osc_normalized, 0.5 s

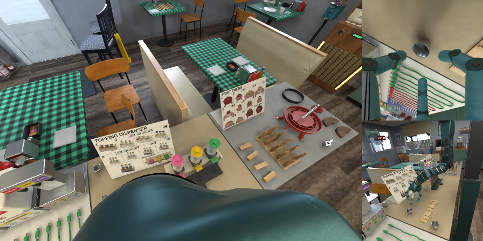R 268 293 110, 20 31 -93, -98 12 -17, 61, tips 0 -39 153, 34 20 152, -33 19 153. Base. Head -25 55. Camera 94 -30 923, 52 -24 -82, -42 -91 0

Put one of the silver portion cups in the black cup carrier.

[0.035, 0.055, -0.118, 0.000, 0.000, 0.000, 0.17, 0.000, 0.000, 0.000, 0.000, 0.000, 0.000, 0.000, 0.000, 0.000, 0.000, 0.000, 0.000, 0.000, 0.000]
